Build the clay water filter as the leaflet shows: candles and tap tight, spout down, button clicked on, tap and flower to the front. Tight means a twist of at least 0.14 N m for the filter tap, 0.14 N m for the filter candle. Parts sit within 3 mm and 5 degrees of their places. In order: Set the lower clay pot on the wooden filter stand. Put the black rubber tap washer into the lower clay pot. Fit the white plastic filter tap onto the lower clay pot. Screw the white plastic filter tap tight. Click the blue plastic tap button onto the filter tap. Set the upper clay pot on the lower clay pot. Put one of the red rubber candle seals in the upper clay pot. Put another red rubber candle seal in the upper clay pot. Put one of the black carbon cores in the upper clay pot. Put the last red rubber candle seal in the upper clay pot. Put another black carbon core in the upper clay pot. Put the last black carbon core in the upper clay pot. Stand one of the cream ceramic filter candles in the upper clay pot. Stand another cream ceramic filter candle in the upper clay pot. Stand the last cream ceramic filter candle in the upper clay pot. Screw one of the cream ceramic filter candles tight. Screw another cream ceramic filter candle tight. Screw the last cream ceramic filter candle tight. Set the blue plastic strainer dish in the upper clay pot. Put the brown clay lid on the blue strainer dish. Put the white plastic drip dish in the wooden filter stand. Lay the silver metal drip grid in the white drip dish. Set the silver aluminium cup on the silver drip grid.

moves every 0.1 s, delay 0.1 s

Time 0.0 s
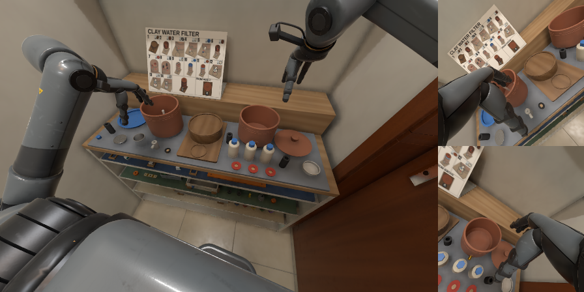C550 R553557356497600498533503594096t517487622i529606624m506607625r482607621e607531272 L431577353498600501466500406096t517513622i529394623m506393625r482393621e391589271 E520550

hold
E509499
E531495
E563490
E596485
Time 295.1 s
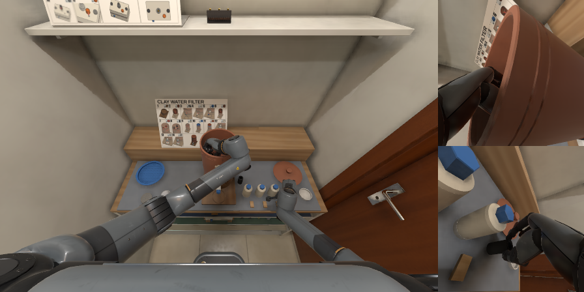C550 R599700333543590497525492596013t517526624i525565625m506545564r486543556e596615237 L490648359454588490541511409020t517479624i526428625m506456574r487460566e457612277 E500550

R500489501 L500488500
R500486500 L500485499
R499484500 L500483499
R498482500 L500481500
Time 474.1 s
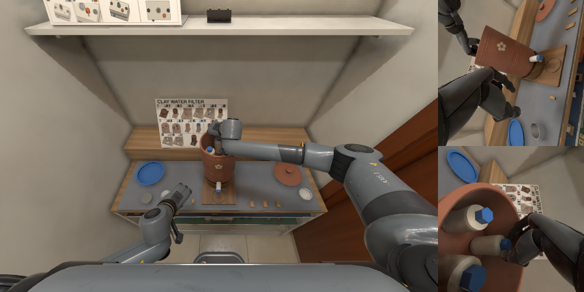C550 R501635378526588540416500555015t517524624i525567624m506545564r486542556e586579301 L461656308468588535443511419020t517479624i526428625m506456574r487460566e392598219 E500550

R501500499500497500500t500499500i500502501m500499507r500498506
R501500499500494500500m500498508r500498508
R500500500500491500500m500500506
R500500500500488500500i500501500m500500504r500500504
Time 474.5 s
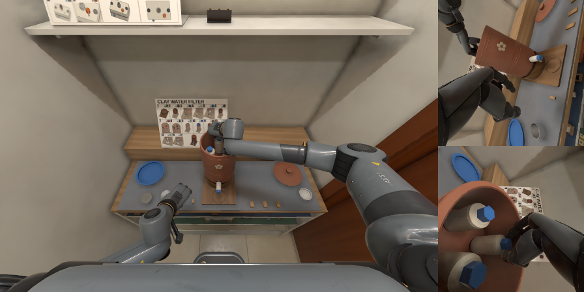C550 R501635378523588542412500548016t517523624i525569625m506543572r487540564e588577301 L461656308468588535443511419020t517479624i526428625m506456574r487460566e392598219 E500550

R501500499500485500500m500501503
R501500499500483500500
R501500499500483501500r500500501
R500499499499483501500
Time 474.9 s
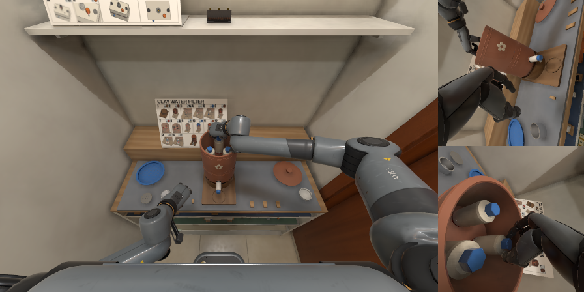C550 R501635378512588547403500525017t517523624i526569625m506544575r487540566e591571301 L461656308468588535443511419020t517479624i526428625m506456574r487460566e392598219 E500550

R501500499499482500500
R501500500500483500500
R500500500500486500500
R501499500499489500500
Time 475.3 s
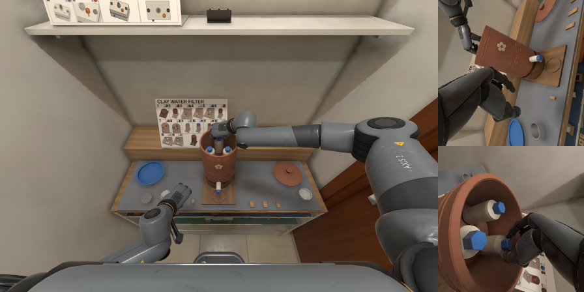C550 R501635378500588548400499500017t517523624i526569625m506544575r487540567e589557305 L461656308468588535443511419020t517479624i526428625m506456574r487460566e392598219 E500550

R502499501499490500500
R501500501500490499500
R499500499500486499500
R501500498499483500500
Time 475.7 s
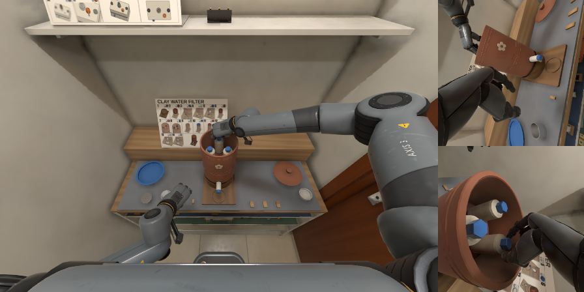C550 R501635378492587548402500482017t517523624i526569625m506544575r487540567e587553307 L461656308468588535443511419020t517479624i526428625m506456574r487460566e392598219 E500550

R503500499499482500500
R502500499500482500500
R501500500500482500500
R500500500500482500500
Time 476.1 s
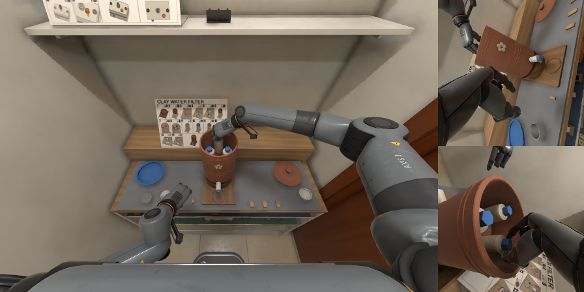C550 R501635378479588543410500456017t517523624i526569625m506544575r487540567e585564306 L461656308468588535443511419020t517479624i526428625m506456574r487460566e391598219 E500550

R499500500500483500500
R500500500500484500500
R501500500499485500500
R501500500499488500500
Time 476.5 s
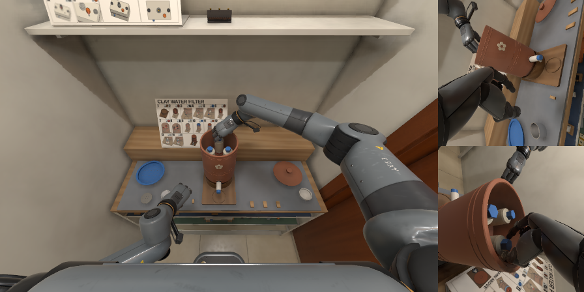C550 R501635378468588536424499435017t517523624i526569625m506544575r487540567e579568308 L461656308468588535443511419020t517479624i526428625m506456574r487460566e392598219 E500550

R500500501500491499500
R500500500500494499500
hold
R500500500500500500500
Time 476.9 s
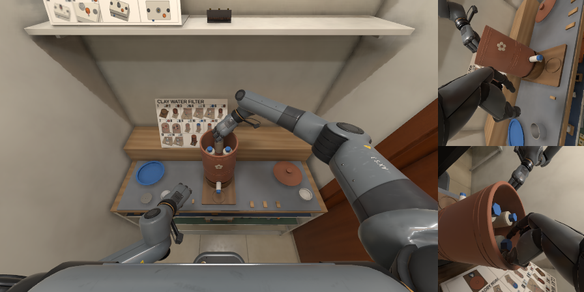C550 R501635378465588533430499428017t517523624i526569625m506544575r487540567e575568309 L461656308468588535443511419020t517479624i526428625m506456574r487460566e392598219 E500550

Rt500503500i500497500e500496501
Rt500506500i499495500
Ri499495500
Rt500501500i500499500
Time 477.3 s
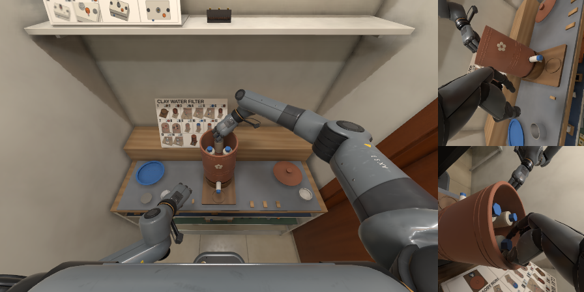C550 R501635378465588533430499428013t516526624i525567625m506544575r487540567e574567309 L461656308468588535443511419020t517479624i526428625m506456574r487460566e392598219 E500550

Rt501506498i500494498m500500499r500500499
Rt501512497i499488496m500500497r500500497
Rt502516496i499484495
Rt502516496m500500497r500500497
Ri499485495m500500497r500500497
R500499499500502500500m500500497r500500497
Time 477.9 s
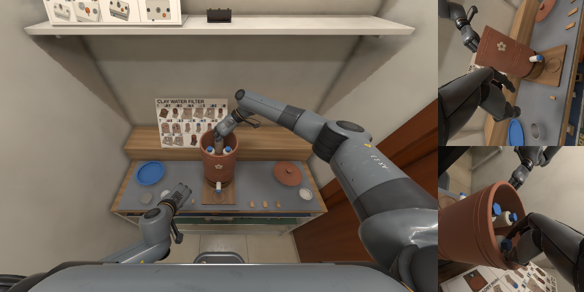C550 R501635378465588533430499428011t516527624i525565625m506544571r487540563e574567309 L461656308468588535443511419020t517479624i526428625m506456574r487460566e392598219 E500550

R500499499500505500500m500500497r500500497
R500499499500509500500t502515496i499487496m500500497r500500497
R500499500500512500500t502510498i499492498m500500497
R500499500501514500500t502507499i499494499m500500497r500501498
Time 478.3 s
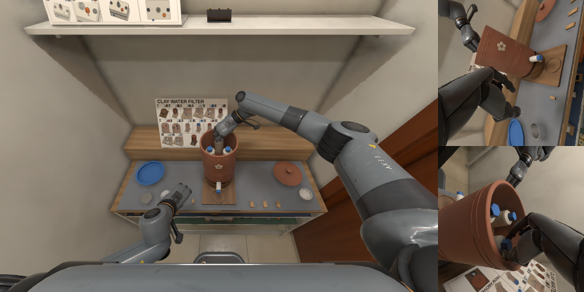C550 R501635378469588536423499436010t515527623i525564624m506544568r487540559e579567307 L461656308468588535443511419020t517479624i526428625m506456574r487460566e392598219 E500550

R500500500501517500500m500500497
R500500499500518500500m500501498r500501499
R500500499500517500500t502507498i499493498r500501499e513485498
R500500500500517500500t502508498i499492498r500501499
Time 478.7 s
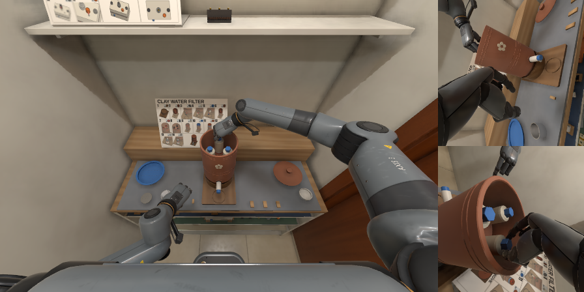C550 R501635378479588543409499458010t516528624i525564625m506545564r487541558e586563306 L461656308468588535443511419020t517479624i526428625m506456574r487460566e392598219 E500550

R500500501500518500500t502510497i499491497r500501499
R499500501500518500500t503511497i499489496m500500499
R500500501501517500500t503512497i499487496
R501500501500514500500t503514496i499487495e495477503 Le500499500
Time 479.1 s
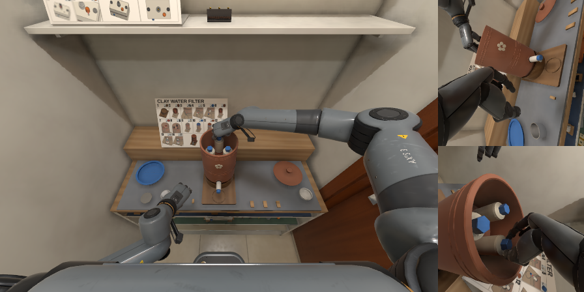C550 R501635378492588547401500483009t516528623i525564625m506545564r486543557e586550308 L461656308468588535443511419020t517479624i526428625m506456574r487460566e392598220 E500550

R500500500499511500500i499486495e505506497
R499500499500510500500e510520494
R499500499501512500500e511529492
R500500500501515500500e510538490
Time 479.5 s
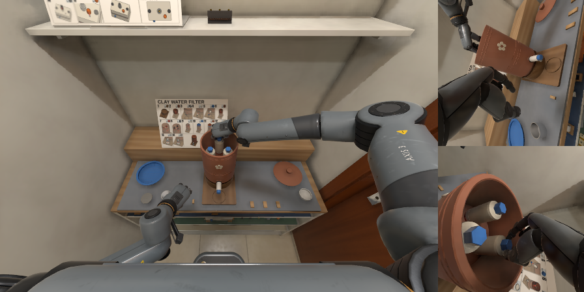C550 R501636377500588547400500501009t516528623i525563624m506545563r486543557e589558305 L461657308468588535443511419020t517479624i526428625m506456574r487460566e392598219 E500550

R500500500500517500500
R499500501500518500500
R500500501501518500500
R500500501501518500500
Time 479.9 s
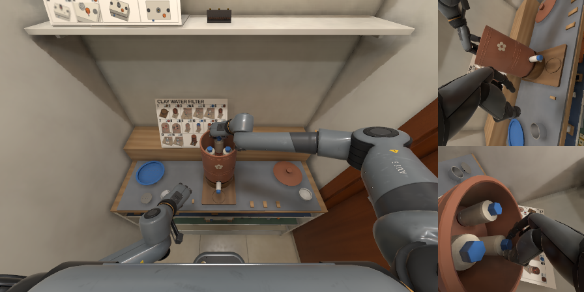C550 R501635378512588546403499526009t516528623i525563624m506545563r486543557e591571302 L461656308468588535443511419020t517479624i526428625m506456574r487460566e392598219 E500550

R500500501500517500500
R500500501500516499500
R500500501500513499500
R500500501500509500500
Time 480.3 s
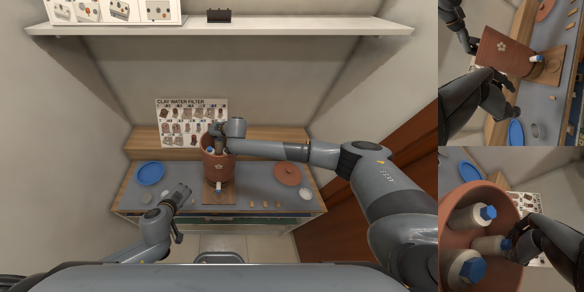C550 R501635377523588542413499549009t516528623i525563624m506545563r486543557e587578301 L461656308468588535443511419020t517479624i526428625m506456574r487460566e392598219 E500550

R501500501500505500500
hold
hold
Rt502508498i500493498
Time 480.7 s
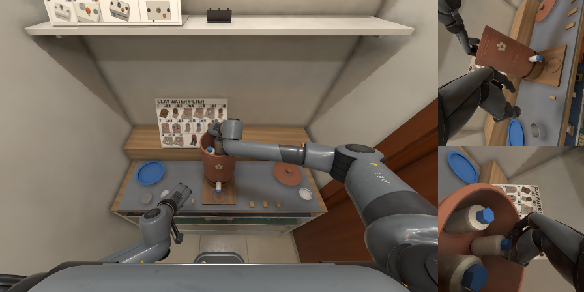C550 R501635378525588540416499554010t516528623i525564624m506545563r486543557e587579301 L461656308468588535443511419020t517479624i526428625m506456574r487460566e392598219 E500550

Rt500501500i500499500
Rt500499500i500501500
Rt500498500i500502500
R500500501500501500500t500498500i500502500
Rt500498500
R500501499
Rm500500501
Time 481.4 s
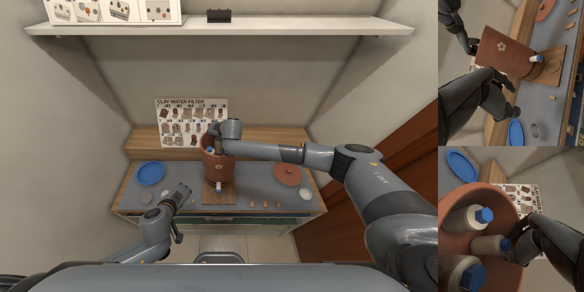C550 R501635378526588540417499555014t516525623i525566624m506545563r486543557e586579300 L461656308468588535443511419020t517479624i526428625m506456574r487460566e392598219 E500550

R500500499500498500500t500499500i500501500m500499505r500499504
R500499500500496500500i500502500m500500506r500499505
R500500500500493500500t501499500m500500506r500499505
R500500499500490500500t501499500m500500506r500499505
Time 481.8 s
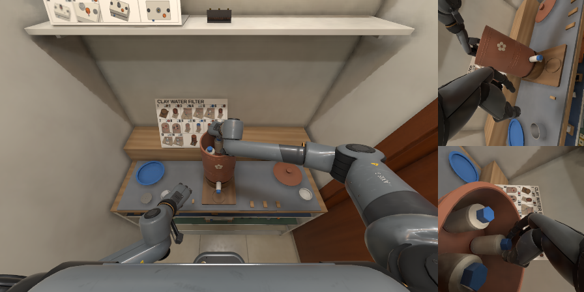C550 R502635378524588541414499552015t516525623i525568624m506544568r487542561e587578301 L461656308468588535443511419020t517479624i526428625m506456574r487460566e392598219 E500550

R500499499500487500500i500501500m500499505r500499505
R501499500500484500500m500499504
R501500499500482500500
R501500499500483500500m500500501
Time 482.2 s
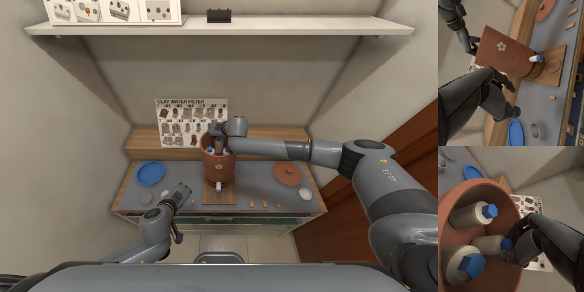C550 R502635378515588546405500532016t517524623i526569624m506543574r487540566e591572301 L461656308468588535443511419020t517479624i526428625m506456574r487460566e392598219 E500550

R501500499499483500500
R500500500499482500500e496464511
R500500500500484500500e492461512
R501500500500488501500e490464510
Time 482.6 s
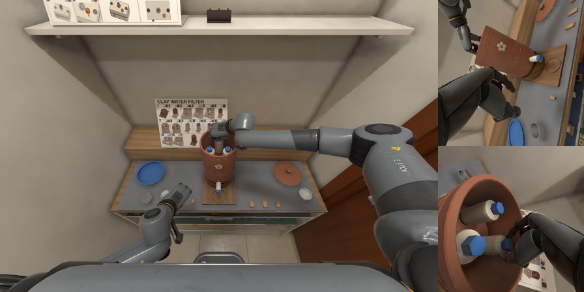C550 R501635378502588548400500505016t517524623i526569624m506544575r487541566e589558305 L461657308468588535443511419020t517479624i526428625m506456574r487460566e392598219 E500550

R502500501499491500500e487468509
R502499501499491500500e485471508 Le499500500
R500500499500490499500e494494503
R499499499500486499500
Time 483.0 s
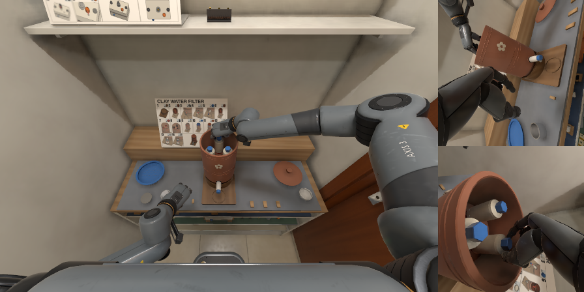C550 R502635378494587548401499490016t517524623i526569624m506544575r487541566e585548308 L461656308468588535443511419020t517479624i526428625m506456574r487460566e392598219 E500550

R502501498499483500500
R504500499499482500500
R502500500500482500500
R500500500500482500500
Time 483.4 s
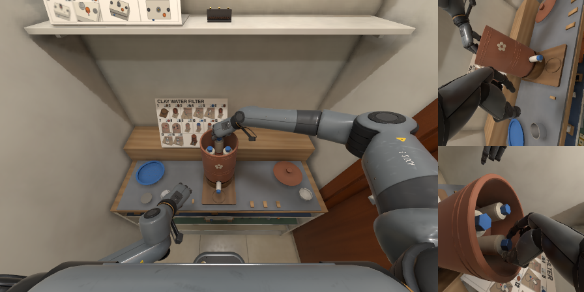C550 R502635378483588545406500465016t517524623i526569624m506544575r487541566e586562306 L461656308468588535443511419020t517479624i526428625m506456574r487460566e391598219 E500550

R499500500500482500500
R499500500500482500500
R501500500500484500500
R502500500500486500500
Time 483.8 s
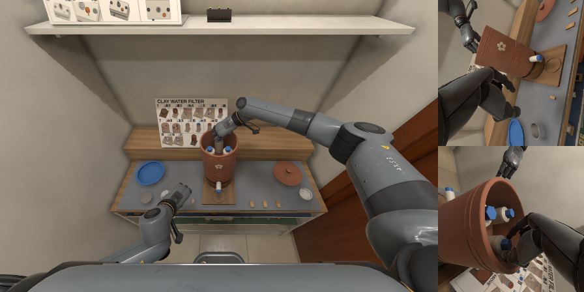C550 R501635378471588539419499441016t517524623i526569624m506544575r487541566e581567307 L461656308468588535443511419020t517479624i526428625m506456574r487460566e392598219 E500550

R501500500500488500500e482499506
R500500500500491499500e485497505
R500500500500495499500
hold
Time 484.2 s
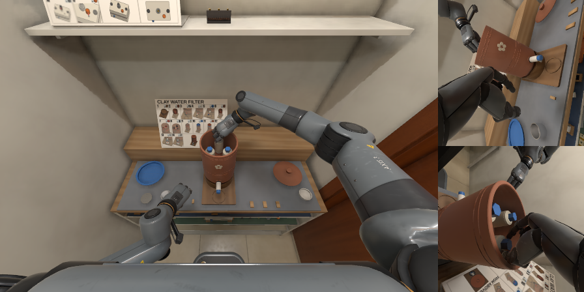C550 R501636378465588534430499429016t517524623i526569624m506544575r487541566e575568309 L461657308468588535443511419020t517479624i526428625m506456574r487460566e392598219 E500550

R500499500
Rt500502500i500499500
Rt500504500i500497500
hold
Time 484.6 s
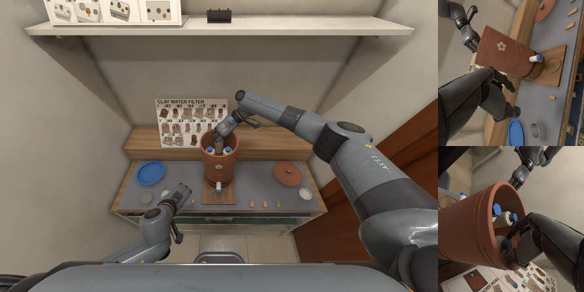C550 R501635378465588533430500428015t517525623i525569624m506544575r487541566e575568309 L461657308468588535443511419020t517479624i526428625m506456574r487460566e392598219 E500550

Rt500504500i500497500
Rt501500500i500501500
Rt501506499i500495499m500500499r500500499
Rt501512497i499489497m500500497r500500497
R500500500500502500500t501515496i499486496
